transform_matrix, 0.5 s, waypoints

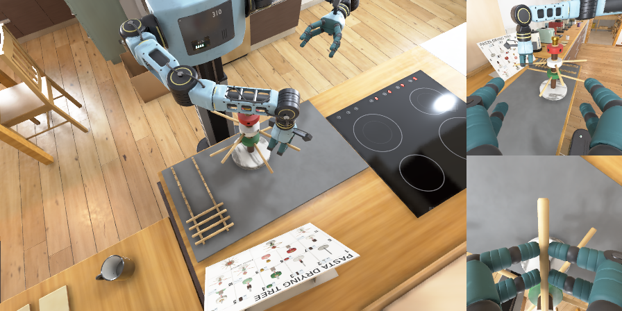R 542 60 196, 0 2 -100, 50 -86 -2, 5, tips 19 -11 108, 19 11 108, -19 11 108, -19 -10 108. L 320 333 347, 41 -87 -27, -91 -42 -4, 100, tips 19 58 131, 19 -58 131, -19 -58 131, -19 58 131. Base. Camera 886 -229 939, -46 14 -88, 44 89 -9
right matrix: 0.864 0.503 -0.003 0.542 0.503 -0.864 0.020 0.060 0.007 -0.018 -1.000 0.196; gripper: 0.005; thumb: 0.019 -0.011 0.108; index: 0.019 0.011 0.108; middle: -0.019 0.011 0.108; ring: -0.019 -0.010 0.108
left matrix: 0.079 -0.907 0.413 0.320 -0.256 -0.419 -0.871 0.333 0.963 -0.036 -0.266 0.347; gripper: 0.100; thumb: 0.019 0.058 0.131; index: 0.019 -0.058 0.131; middle: -0.019 -0.058 0.131; ring: -0.019 0.058 0.131
base: 0.000 0.000 0.000

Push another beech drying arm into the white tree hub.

right matrix: 0.864 0.504 0.001 0.519 0.504 -0.863 0.023 0.047 0.013 -0.019 -1.000 0.196; gripper: 0.000; thumb: 0.019 -0.007 0.106; index: 0.019 0.004 0.103; middle: -0.019 0.004 0.103; ring: -0.019 -0.005 0.104
left matrix: 0.079 -0.907 0.413 0.320 -0.257 -0.419 -0.871 0.333 0.963 -0.037 -0.266 0.347
